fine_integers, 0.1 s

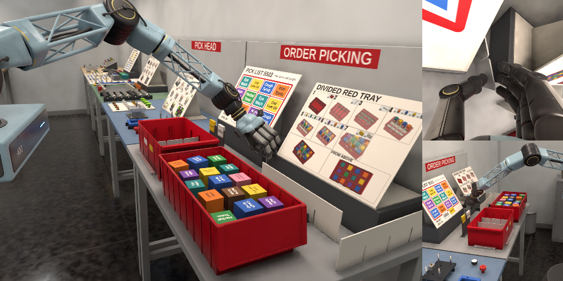R 920 289 94, 56 -37 -74, 15 -83 54, 18, tips 0 -22 175, 30 20 178, 0 20 178, -30 19 178. Base. Camera 380 -726 508, 27 91 -31, 96 -28 2
92010,28911,9387,25057,4156,7246,1843,0,-2198,17549,3034,1959,17805,0,1976,17795,-3034,1916,17760,0,0,0

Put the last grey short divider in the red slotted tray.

92319,29140,8721,25060,4171,7268,1845,0,-2158,17541,3034,1922,17800,0,1989,17790,-3034,1929,17755,2,0,0
